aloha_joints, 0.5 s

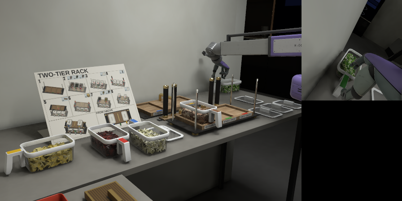R joints -19 83 303 -39 -77 101, 868 165 908, 17 5 -98, 31 -95 1, 68, tips 15 6 122, 24 89 123, 7 89 123, -9 32 78, -18 32 70. Torso joints 692. Base. Camera -870 999 1274, 94 -21 -27, -21 -98 0
[-0.335, 1.456, 0.303, -0.675, -1.350, 1.761, 0.74, 0.015, 0.006, 0.122, 0.024, 0.089, 0.123, 0.007, 0.089, 0.123, -0.009, 0.032, 0.078, -0.018, 0.032, 0.070, 0.692, 0.000, 0.000, 0.000]

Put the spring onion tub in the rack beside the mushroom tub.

[-0.338, 1.420, 0.308, -0.681, -1.320, 1.779, 0.72, 0.015, 0.008, 0.122, 0.024, 0.089, 0.123, 0.007, 0.087, 0.123, -0.009, 0.032, 0.078, -0.018, 0.033, 0.070, 0.692, 0.000, 0.000, 0.000]
